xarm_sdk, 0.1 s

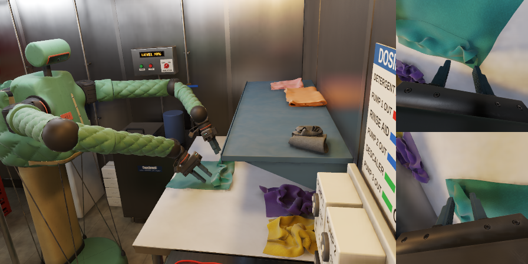R 906 -100 949, 72 9 -69, -69 -8 -72, 33. L 905 118 987, 45 -13 -88, -7 98 -18, 47. Base. Camera 1308 -1341 1646, -30 89 -34, 95 30 -8
right.set_servo_cartesian([906.1, -100.3, 949.5, -133.8, 0.0, -83.1])
right.set_gripper_position(254)
left.set_servo_cartesian([905.5, 117.6, 987.2, -168.2, 25.7, -170.6])
left.set_gripper_position(363)
base.move(0.0, 0.0, 0.0)

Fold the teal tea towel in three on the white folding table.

right.set_servo_cartesian([901.8, -101.4, 964.0, -133.9, 0.0, -83.1])
right.set_gripper_position(292)
left.set_servo_cartesian([892.0, 121.0, 1001.5, -165.5, 25.4, -164.9])
left.set_gripper_position(394)
